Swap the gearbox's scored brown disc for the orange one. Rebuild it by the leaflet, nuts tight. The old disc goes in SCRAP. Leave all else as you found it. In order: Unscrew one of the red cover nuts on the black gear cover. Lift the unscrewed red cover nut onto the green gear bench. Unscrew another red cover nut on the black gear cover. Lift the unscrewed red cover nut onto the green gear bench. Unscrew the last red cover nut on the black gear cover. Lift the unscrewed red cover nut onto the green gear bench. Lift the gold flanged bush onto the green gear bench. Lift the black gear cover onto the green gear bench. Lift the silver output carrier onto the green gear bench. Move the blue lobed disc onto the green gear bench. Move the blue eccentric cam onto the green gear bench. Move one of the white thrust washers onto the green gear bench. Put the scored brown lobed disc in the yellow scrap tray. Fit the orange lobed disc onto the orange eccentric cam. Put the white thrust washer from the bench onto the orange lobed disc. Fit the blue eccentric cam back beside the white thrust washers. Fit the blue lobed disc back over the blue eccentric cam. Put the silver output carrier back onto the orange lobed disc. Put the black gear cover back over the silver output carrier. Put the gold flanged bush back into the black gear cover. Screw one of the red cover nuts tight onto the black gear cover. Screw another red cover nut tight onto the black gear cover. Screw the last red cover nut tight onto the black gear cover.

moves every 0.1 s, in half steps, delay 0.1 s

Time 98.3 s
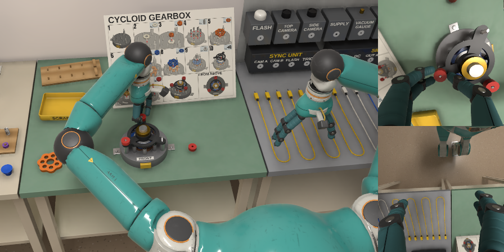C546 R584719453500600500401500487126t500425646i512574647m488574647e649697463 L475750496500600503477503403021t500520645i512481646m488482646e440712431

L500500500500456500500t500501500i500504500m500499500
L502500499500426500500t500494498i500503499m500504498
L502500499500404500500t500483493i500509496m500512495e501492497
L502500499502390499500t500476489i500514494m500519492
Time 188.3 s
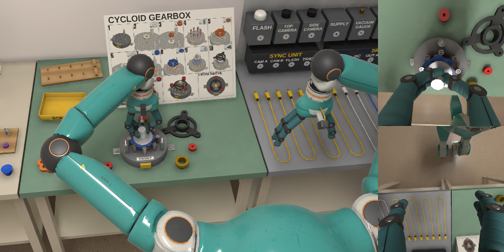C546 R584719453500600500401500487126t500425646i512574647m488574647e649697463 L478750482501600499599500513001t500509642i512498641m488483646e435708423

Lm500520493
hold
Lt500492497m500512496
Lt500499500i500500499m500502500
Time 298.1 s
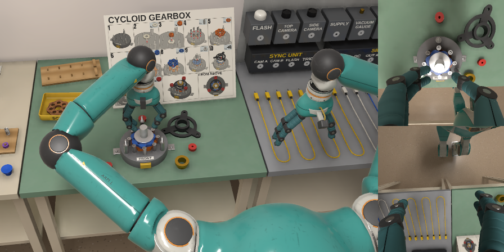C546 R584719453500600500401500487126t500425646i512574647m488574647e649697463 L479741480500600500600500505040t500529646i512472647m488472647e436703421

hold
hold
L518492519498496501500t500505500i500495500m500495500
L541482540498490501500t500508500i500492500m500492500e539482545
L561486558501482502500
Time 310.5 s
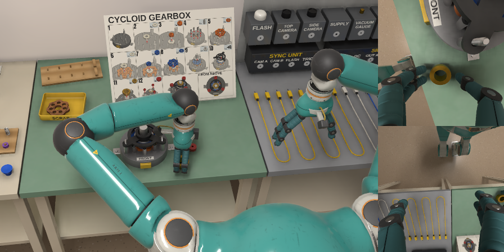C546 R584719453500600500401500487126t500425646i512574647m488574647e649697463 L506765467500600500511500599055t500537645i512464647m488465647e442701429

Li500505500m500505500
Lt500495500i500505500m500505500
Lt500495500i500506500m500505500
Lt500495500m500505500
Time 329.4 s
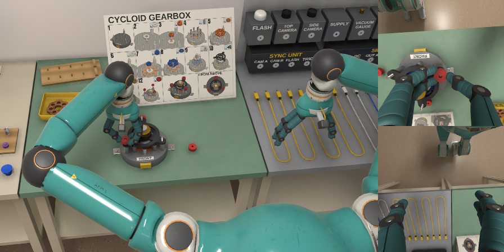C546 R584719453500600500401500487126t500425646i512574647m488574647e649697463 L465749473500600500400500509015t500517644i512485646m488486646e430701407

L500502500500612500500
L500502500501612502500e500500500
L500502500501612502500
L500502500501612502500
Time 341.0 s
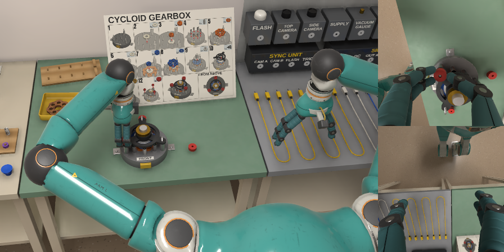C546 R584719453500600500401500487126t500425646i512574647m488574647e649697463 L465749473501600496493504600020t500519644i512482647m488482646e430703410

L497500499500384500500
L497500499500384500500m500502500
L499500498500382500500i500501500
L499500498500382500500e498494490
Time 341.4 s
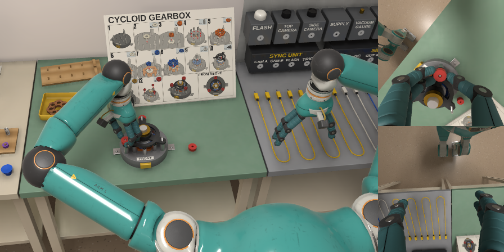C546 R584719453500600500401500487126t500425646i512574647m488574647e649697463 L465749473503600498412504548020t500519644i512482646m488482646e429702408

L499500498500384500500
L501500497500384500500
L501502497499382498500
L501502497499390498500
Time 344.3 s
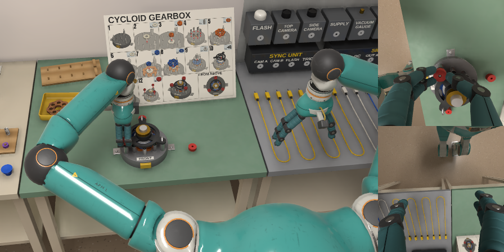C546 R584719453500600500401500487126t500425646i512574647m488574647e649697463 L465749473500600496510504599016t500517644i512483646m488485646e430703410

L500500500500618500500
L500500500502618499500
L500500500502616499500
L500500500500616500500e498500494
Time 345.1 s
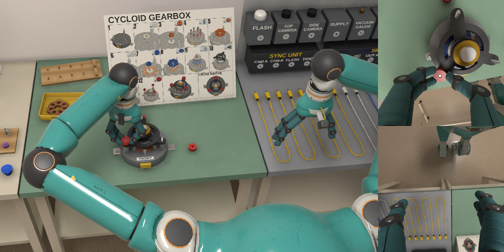C546 R584719453500600500401500487126t500425646i512574647m488574647e649697463 L466749472497600501596503471016t500517644i512484646m488485646e429704409

L498500501500616500500
L498500501500616500500
L498500501500616500500
L499500503499618498500
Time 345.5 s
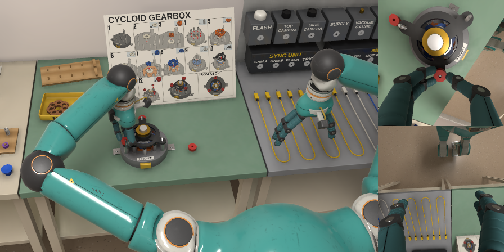C546 R584719453500600500401500487126t500425646i512574647m488574647e649697463 L465749472498600503538503408016t500517644i512484646m488485646e428705407

L501500502499610498500e499500496
L501500502500568500500
hold
hold
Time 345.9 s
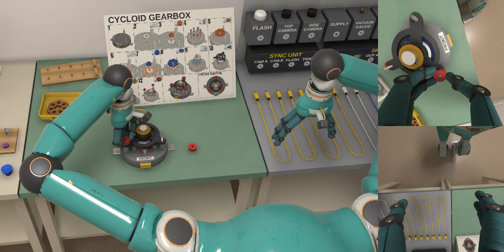C546 R584719453500600500401500487126t500425646i512574647m488574647e649697463 L465749472501600503466503406016t500517644i512484646m488485646e428705406

hold
L502500499502496499500t500493497i500506498m500505498
L502500499502486499500t500501500i500501500m500501500
L503498501500452500500t500501500i500498500m500499500
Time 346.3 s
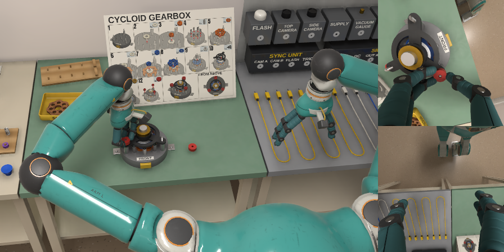C546 R584719453500600500401500487126t500425646i512574647m488574647e649697463 L465749472501600504467504406017t500518644i512484646m488485646e428706406

L503498501497416499500t500502500i500497500m500498500
L503500501499394498500
L502500499500386500500e503492503
L502498499500384500500
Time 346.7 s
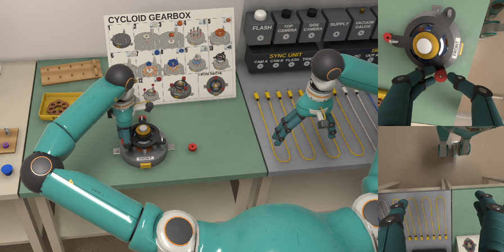C546 R584719453500600500401500487126t500425646i512574647m488574647e649697463 L465749472500600503531503405022t500521645i512481646m488482646e428706407

L503498501500384500500
L501502502500382500500t500499500
L501500502500382500500e504494505
L501500502500382500500
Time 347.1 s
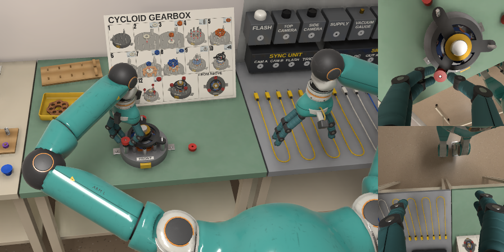C546 R584719453500600500401500487126t500425646i512574647m488574647e649697463 L466749472497600501593503465022t500520644i512481646m488482646e429705409

L501500502500384500500
L501500502500384500500e504494505
L499500503500382500500
L499500503500382500500
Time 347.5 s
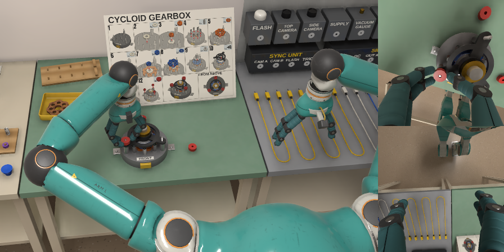C546 R584719453500600500401500487126t500425646i512574647m488574647e649697463 L466749473497600498586503550021t500520645i512481646m488482646e430703410

L499500503500384500500
L498500501500384500500e500494496
L498500501500382500500
L498500501500382500500
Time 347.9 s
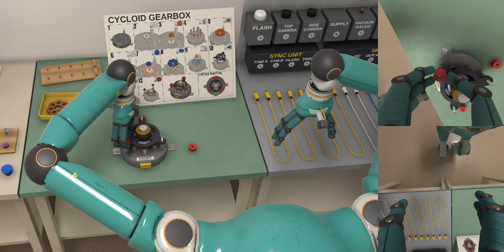C546 R584719453500600500401500487126t500425646i512574647m488574647e649697463 L465749473500600496515504599021t500520645i512480646m488482646e430703410

L497500499500384500500
L497500499500384500500e498494490
L497500499500382500500
L499500498500382500500
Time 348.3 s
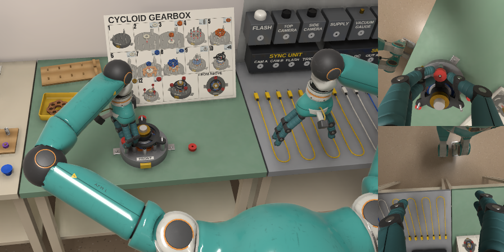C546 R584719453500600500401500487126t500425646i512574647m488574647e649697463 L465749473503600497433504574021t500520645i512480646m488482646e430702409

L499500498500384500500
L499500498500384500500e498496488
L499502498500382500500
L501500497500382500500
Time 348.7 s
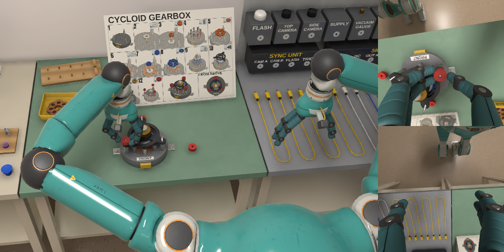C546 R584719453500600500401500487126t500425646i512574647m488574647e649697463 L465749473503600500400503494021t500520645i512480646m488482646e429702407

L501502497499392498500
L501502497499432498500
L500500500500476500500
hold
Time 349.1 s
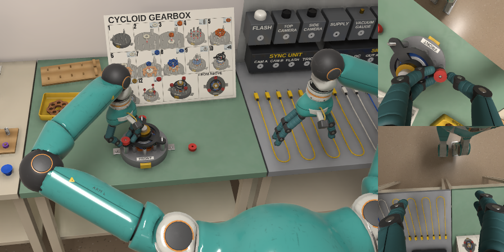C546 R584719453500600500401500487126t500425646i512574647m488574647e649697463 L465749472503600502423504436021t500520645i512480646m488482646e429702405

hold
L500500500500504500500t500502501i500503501m500503501
L500500500500506500500i500504501
L500500500500506500500m500504501
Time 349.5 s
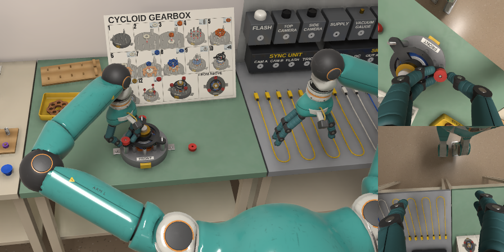C546 R584719453500600500401500487126t500425646i512574647m488574647e649698463 L465749472503600502422503437021t500521645i512481647m488482647e429702405

L500500500500508500500i500505500m500499500
L500500500500510500500t500499500i500502499m500502499
L500500500500518500500t500493498i500506498m500506498
L500500500500546500500t500487495i500510496m500511496e502494499
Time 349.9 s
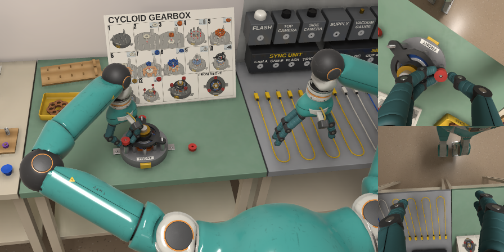C546 R584719453500600500401500487126t500425646i512574647m488574647e649698463 L465749472503600502418504443020t500521646i512484647m488484647e429702406

L498500501500578500500t500486495i500511496m500511496
L498500501500600500500t500491497i500509497m500509497
L499500503500610500500t500490497i500510497m500509497
L499500503501614502500t500489496i500511496m500510496
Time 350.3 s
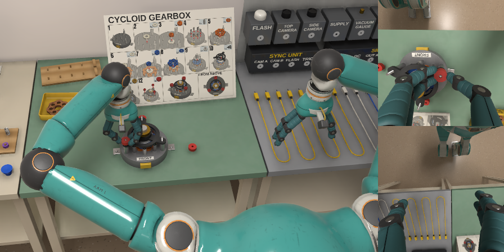C546 R584719453500600500401500487126t500425646i512574647m488574647e649697463 L465749472504600499400504501016t500518645i512484647m488485646e429702406

L499500503501616502500t500488495i500512495m500511496e503498507
L501500502500618500500t500486495i500513495m500513496
L501500502500616500500m500513495
L501500502500616500500i500513495
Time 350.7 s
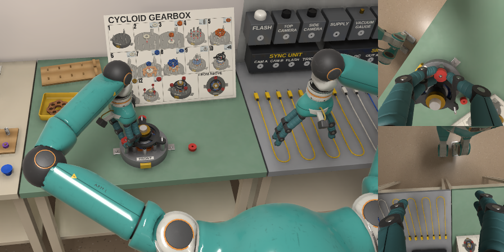C546 R584719453500600500401500487126t500425646i512574647m488574647e649697463 L465749473503600497438504578016t500518645i512485647m488486647e430702408

L501500502500616500500e505496507
L501500502500616500500
L503500501502616499500
L503500501502618499500
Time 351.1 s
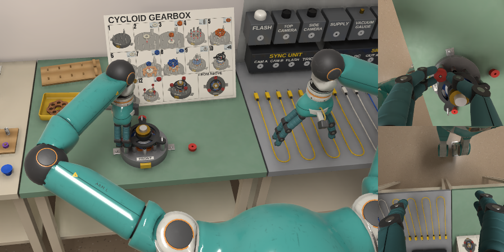C546 R584719453500600500401500487126t500425646i512574647m488574647e649698463 L465749473500600496520504598016t500518645i512485647m488485647e430702410

L503500501500618500500
L503500501500616500500e499498498
L503500501502616499500
L502500499502616499500
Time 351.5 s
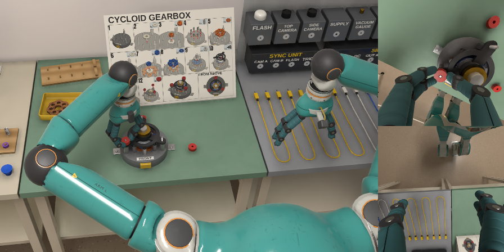C546 R584719453500600500401500487126t500425646i512574647m488574647e649697463 L465749472497600498589504546016t500518645i512485647m488485647e430703410

L502500499500616500500
L502500499500618500500
L502500499500618500500e496500491
L502500499500616500500
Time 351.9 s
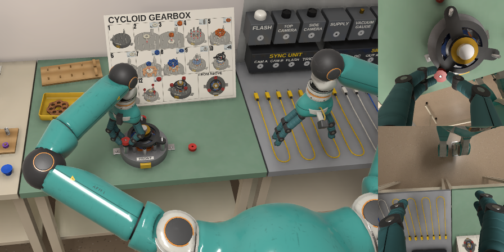C546 R584719453500600500401500487126t500425646i512574647m488574647e649697463 L465749472497600501592503460016t500518645i512485647m488485647e429705409

L502500499500616500500
L500500500499616498500
L499500498499618498500
L499500498500618500500e496500491
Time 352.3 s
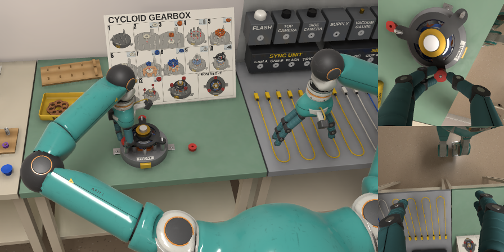C546 R584719453500600500401500487126t500425646i512574647m488574647e649697463 L465749472499600503528503404016t500518645i512485646m488486646e428705407

L500500500500608500500
L500500500500568500500
hold
hold
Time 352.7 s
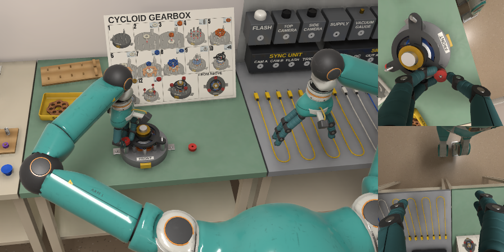C546 R584719453500600500401500487126t500425646i512574647m488574647e649697463 L465749472502600503465503406016t500518645i512485646m488486646e428706407

hold
L499500498500496500500t500493498i500507498m500507498
L502498499500486500500t500501500i500501500m500501500
L502498499500452500500t500502500i500499500m500499500
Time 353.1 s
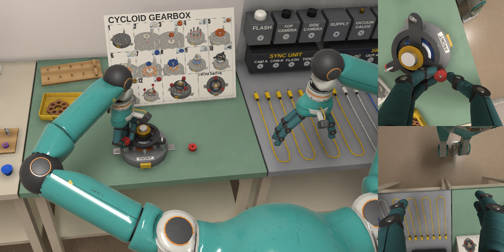C546 R584719453500600500401500487126t500425646i512574647m488574647e649697463 L465749472501600503468503405016t500519645i512485647m488485647e428706406

L502498499500418500500t500503500i500497500m500498500
L502498499500400500500t500503500i500496500m500497500e503494501
L502500499500392500500m500498499
L503500501500390500500t500500499
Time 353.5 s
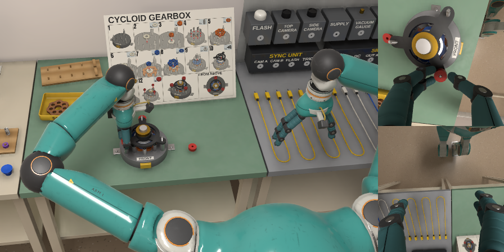C546 R584719453500600500401500487126t500425646i512574647m488574647e649697463 L465749472499600503529503404023t500522645i512482647m488482647e428705407

L501500502500392500500t500499500
L501500502500392500500e504492505
L501500502500392500500i500498499m500498500
L501500502502392499500
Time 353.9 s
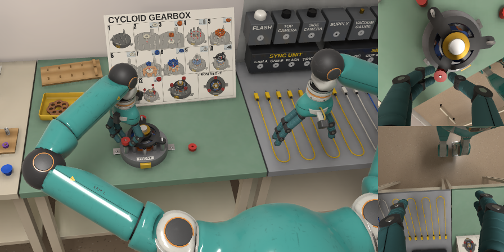C546 R584719453500600500401500487126t500425646i512574647m488574647e649697463 L466749472497600501590503457024t500522645i512480647m488481646e429704408

L501500502500390500500i500499500
L501500502500390500500t500501500e503494503
L501500502500392500500
L499498503500392500500
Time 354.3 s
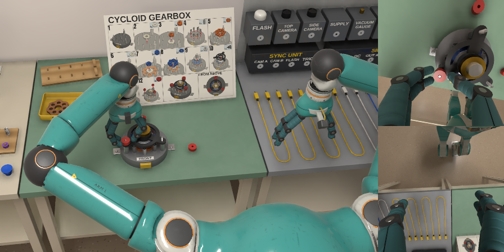C546 R584719453500600500401500487126t500425646i512574647m488574647e649697463 L466749473497600498593503537026t500522645i512479647m488479646e430703410

L498500501500392500500
L498502501500392500500e501494497
L498500501500390500500
L498498501500390500500
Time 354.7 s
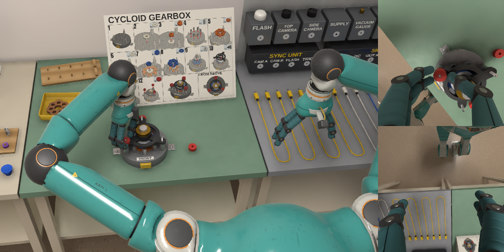C546 R584719453500600500401500487126t500425646i512574647m488574647e649697463 L466749473499600496536504593026t500523645i512479647m488479646e430703410

L497500499500392500500
L497502499500392500500e499494492
L497500499500392500500
L498498501500392500500
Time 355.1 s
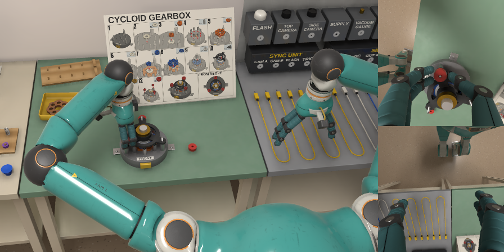C546 R584719453500600500401500487126t500425646i512574647m488574647e649697463 L465749473502600496455504589026t500523645i512479647m488479646e430702409

L497502499500392500500
L499502498500392500500
L499502498500390500500e498496488
L499500498500390500500
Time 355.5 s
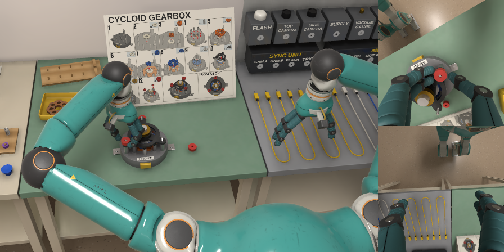C546 R584719453500600500401500487126t500425646i512574647m488574647e649697463 L465749473503600499404504528026t500523645i512479647m488479646e429702407

L501500497500400500500
L499502498500438500500
L500500500500478500500
hold
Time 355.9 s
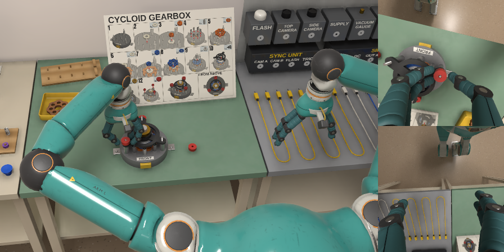C546 R584719453500600500401500487126t500425646i512574647m488574647e649698463 L465749472503600501405503469026t500523645i512479647m488479646e429702406

hold
L500500500500504500500t500496500i500505500m500504500
L500500500500506500500t500495500
L500500500500506500500t500495500i500505500m500504500
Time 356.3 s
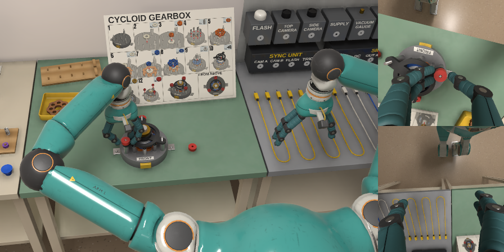C546 R584719453500600500401500487126t500425646i512574647m488574647e649698463 L465749472503600501404503471021t500520645i512482647m488481646e429702406

L500500500500508500500t500495500i500506500m500505500
L500500500500510500500t500501500i500501500m500505500
L500502500500518500500t500493498i500506498m500504499
L501502502500546500500t500480491i500516493m500514494
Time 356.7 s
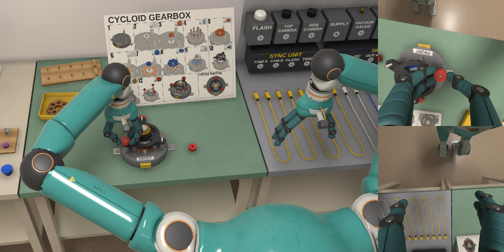C546 R584719453500600500401500487126t500425646i512574647m488574647e649698463 L465749472504600501403504478019t500520646i512483648m488484647e429702406

L499500503500578500500t500468482i500525488m500522489e501498504
L499500503500598500500t500474487i500520491m500517492
L501500502500606500500i500521491m500518492
L501500502500610500500t500474486i500522490m500520491
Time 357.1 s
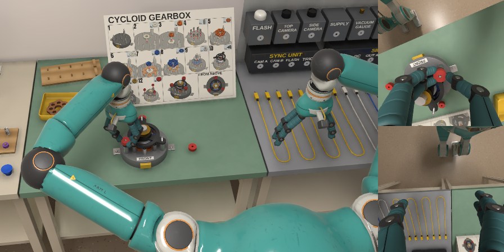C546 R584719453500600500401500487126t500425646i512574647m488574647e649697463 L465750473504600498407504537015t500517645i512484647m488485646e429702407

L501500502500612500500t500471484i500525488m500522490e505494507
L503498501500612500500t500468481i500528486m500525488
L503498501501612502500t500467480i500529486m500526487
L503498501503612501500
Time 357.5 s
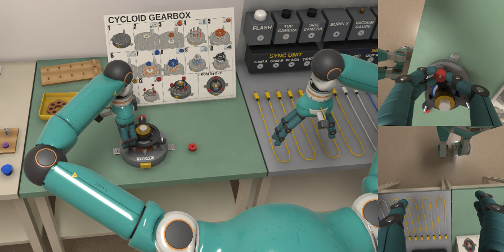C546 R584719453500600500401500487126t500425646i512574647m488574647e649697463 L465750473502600496467504594014t500516645i512484647m488485646e430702409

L503498501502612499500
L502498499500612500500
L502498499500612500500e500500500
L502498499500610500500
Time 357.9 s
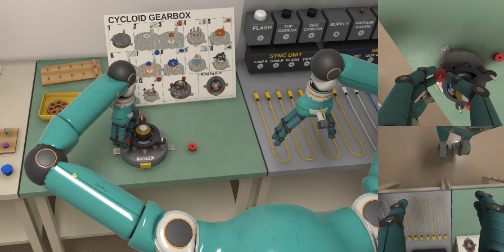C546 R584719453500600500401500487126t500425646i512574647m488574647e649697463 L465750473499600497549504587014t500516644i512484647m488485646e430703410

L502498499500610500500
L502498499500612500500
L499498498502612499500e496500491
L499498498502612499500
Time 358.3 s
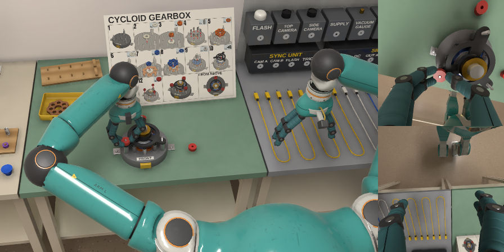C546 R584719453500600500401500487126t500425646i512574647m488574647e649697463 L466750472497600499598504521014t500516644i512485647m488485646e430704410

L499498498500612500500
L500498500500612500500
L499498498500612500500e497500493
L497498499500612500500
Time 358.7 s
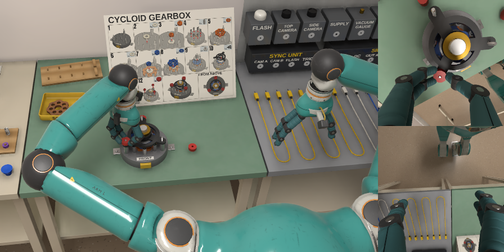C546 R584719453500600500401500487126t500425646i512574647m488574647e649697463 L466750472497600502580503441014t500516645i512485646m488485646e429705408

L498498501500612500500
L498498501500612500500
L498498501500604500500
L498498501500566500500
